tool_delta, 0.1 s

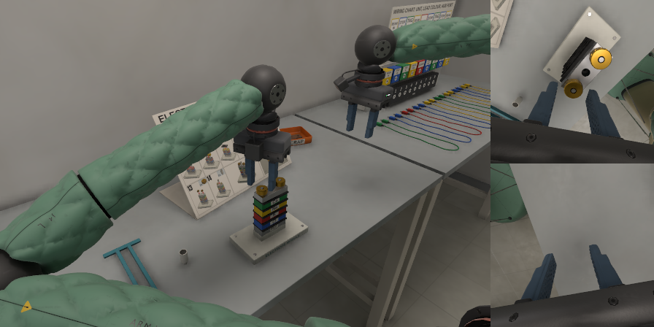R 295 341 749, 0 100 0, -61 0 79, 46. L 29 383 572, 0 100 0, 89 0 -46, 40. Camera 561, -1 51 86, 100 2 0

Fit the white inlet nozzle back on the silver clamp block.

R500500500 L471475486500500481503
